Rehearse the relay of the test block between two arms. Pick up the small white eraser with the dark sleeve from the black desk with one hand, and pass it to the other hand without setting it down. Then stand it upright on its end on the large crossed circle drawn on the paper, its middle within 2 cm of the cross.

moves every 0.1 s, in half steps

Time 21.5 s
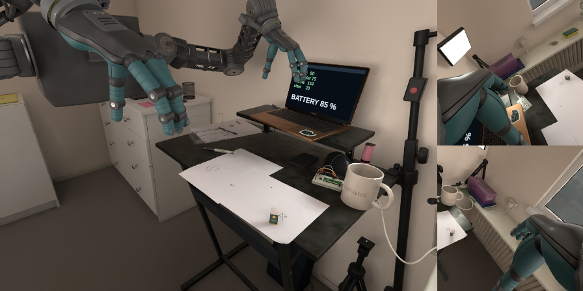C524 R476523330510599503590493456096t515488623i521606624m504606625r487607622e365512337 L549525436500600494432505574096t515512623i521394624m504394625r487393622e517524534

hold
R500494500 L500496500
R500482500e500482500 L500482500e500482500
R500466500e500466500 L500466500e500466500
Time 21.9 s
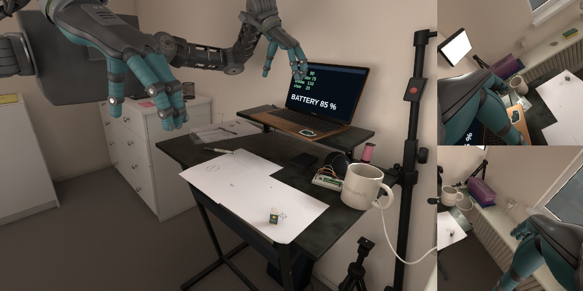C524 R476521330510599503590493456096t515488623i521606624m504606625r487607622e365510337 L549524436500600494433504574096t515512623i521394624m504394625r487393622e517523534

R500452500e500454500 L500452500e500454498
R500446500e502450500 L500446500e503452496
R500450500e502454500 L500450500e503454496
R500460500e502460500 L502458500e500460498
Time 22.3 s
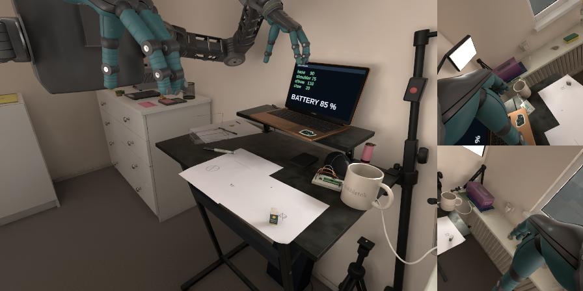C524 R476509330510599503590493456096t515488623i521606624m504606625r487607622e365500337 L549512436500600494432504574096t515512623i521394624m504394625r487393622e517513534

R500460500e500460500 L500460500e500458500
R500458500e500458500 L500460500e500458500
R500460500e500460500 L500462500e500460500
R500472500e498466500 L500470500e498464502
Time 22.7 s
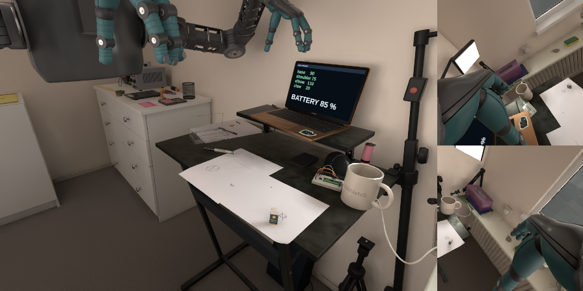C524 R476501330510599503590493456096t515488623i521606624m504606625r487607622e365492337 L549504437500600494432504574096t515512623i521394624m504394625r487393622e517505534

R500486500e498478502 L500484500e498474502
hold
hold
hold
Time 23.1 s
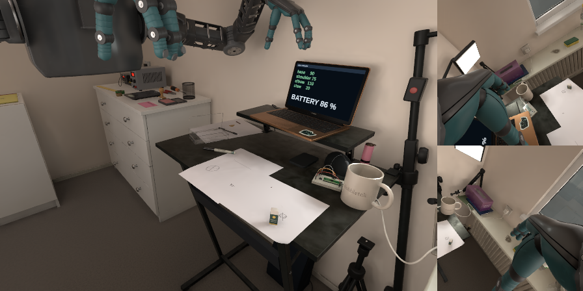C524 R476501330510599503590493456096t515488623i521606624m504606625r487607622e365489337 L549503436500600494432504574096t515512623i521394624m504394625r487393622e517502534

hold
hold
Li499500500m500505500r500501500
Li497500500m500529496r500518501
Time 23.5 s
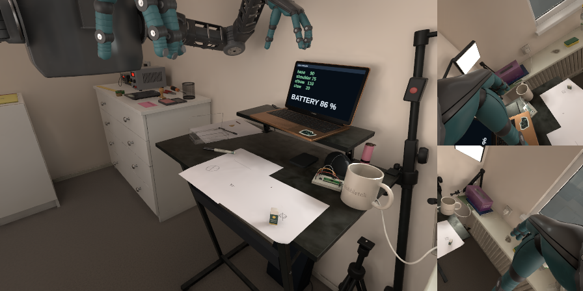C524 R476500330510599503590493456096t515488623i521606624m504606625r487607622e365489337 L549503436500600494432504574096t515512623i520394624m504398625r487395622e517502534

Li496500500m501553477r501547490
Li495500500m502551460r502562461
Lm502529457r502542450
Lm501509473r502515459
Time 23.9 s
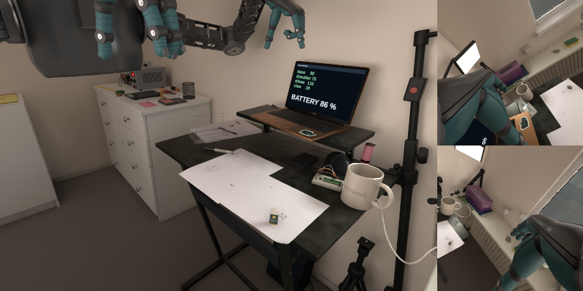C524 R476500330510599503590493456096t515488623i521606624m504606625r487607622e365489337 L549503436500600494432504574072t515512623i515395624m506456581r489460578e517502534

Lm500501490r501500484
Lm500500497r500500494
Lr500501497
Lr500501498
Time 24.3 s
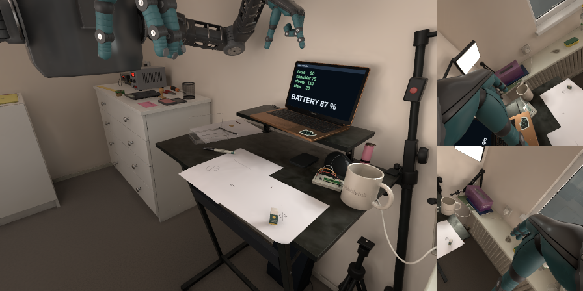C524 R476500330510599503590493456096t515488623i521606624m504606625r487607622e365489337 L549503436500600494432504574072t515512623i515395624m506456575r490460566e517502534

Rm500499500
Ri498500500m500485500r500492501
Ri496500500m500453485r500462496
Ri495500500m501446465r502438471
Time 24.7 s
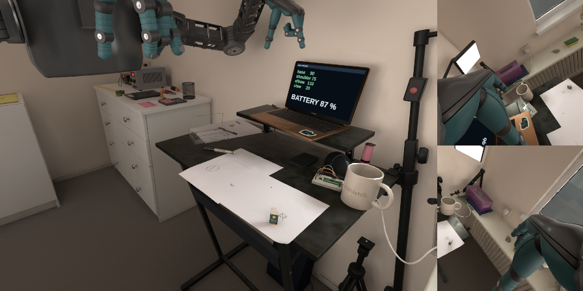C524 R476500330510599503590493456084t515488623i518605624m504570617r487578620e365489337 L549503436500600494432504574072t515512623i515395624m506456575r490460566e517502534

Rm502461454r503449450
Ri498500500m502484466r503475455
Rr501496475
hold
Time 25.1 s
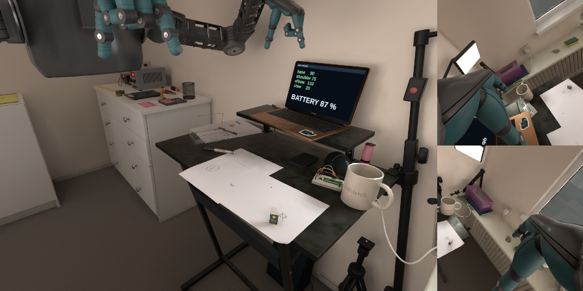C524 R476500330510599503590493456071t515488623i515605624m506544575r490540569e365489337 L549503436500600494432504574072t515512623i515395624m506456575r490460566e517502534

Rr500501496
hold
hold
hold
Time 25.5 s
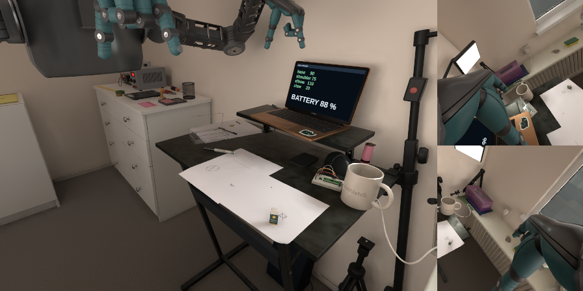C524 R476500330510599503590493456071t515488623i515606624m506543575r490540566e365489337 L549503436500600494432504574072t515512623i515395624m506456575r490460566e517502534

hold
hold
hold
hold
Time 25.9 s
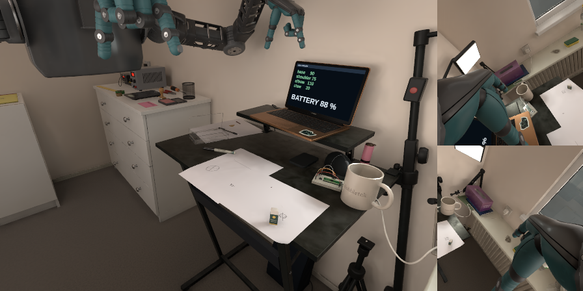C524 R476500330510599503590493456071t515488623i515606624m506543575r490540566e365489337 L549503436500600494432504574072t515512623i515395624m506456575r490460566e517502534

hold
R500502502t500501500i500499500 L499504496t500499501i500502501
R503514509505502497500t500512502i500489502 L495518481498496502500t500488502i500517502
R507530517509504495500t500514501i500487501 L492536460495492503500t500488501
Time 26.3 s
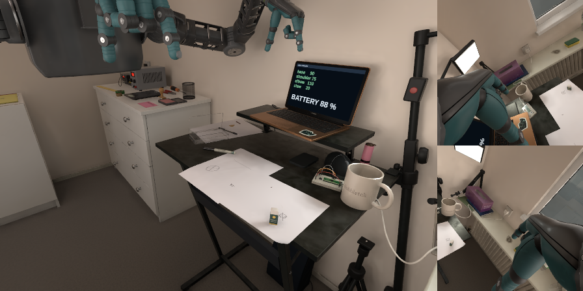C524 R477502332511599505589492455060t515495624i515598625m506543575r490540566e365490337 L548505434500600493431504572060t515507624i515406626m506456575r490460566e517503533

R509542524513506494500t500514501i500485501 L488554444493488505500t500487501i500512500
R512550528515506492500t500511500i500488500 L488562433493486505500i500509499
R511556532518506491500t500511500i500489500 L485570427493484505500i500504500
R513562534520506489500t500512500i500489500m500500498r500500499 L485572425491482507500t500497498i500505500
